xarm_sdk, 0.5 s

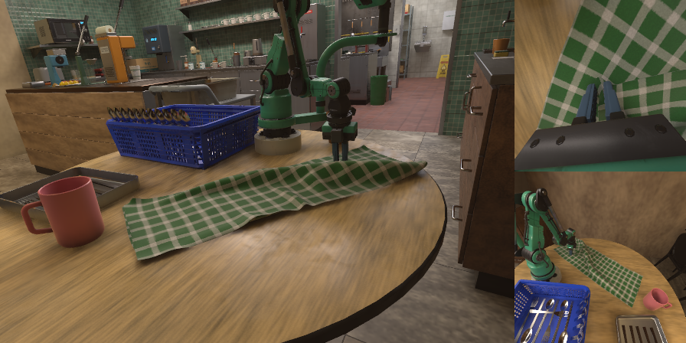R 206 105 15, -10 10 -99, 66 75 1, 11. Camera 868 -243 278, -91 18 -36, 22 97 -8
arm.set_servo_cartesian([206.4, 104.6, 15.1, 179.2, -8.1, 139.1])
arm.set_gripper_position(118)

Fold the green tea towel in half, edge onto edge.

arm.set_servo_cartesian([207.3, 106.8, 13.1, 179.3, -7.7, 139.0])
arm.set_gripper_position(0)
